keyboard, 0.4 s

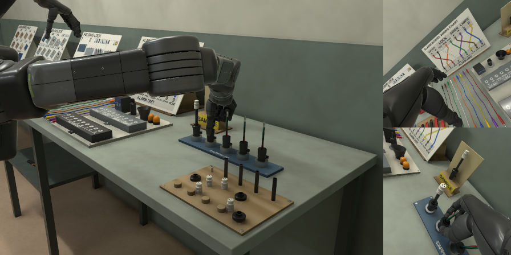R 55 336 974, -19 98 2, 27 3 96, 10, tips 15 29 124, 16 64 125, 6 45 63, -10 43 56, -22 42 51. L -467 93 1321, 0 100 0, -74 0 -68, 96, tips 15 12 123, 21 -106 124, 4 -106 125, -13 -107 122, -28 -104 102. Base. Camera 1197, 0 32 95, 100 0 0

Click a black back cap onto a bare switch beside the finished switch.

R> z4 thumb -3 -17 4 index -2 16 4
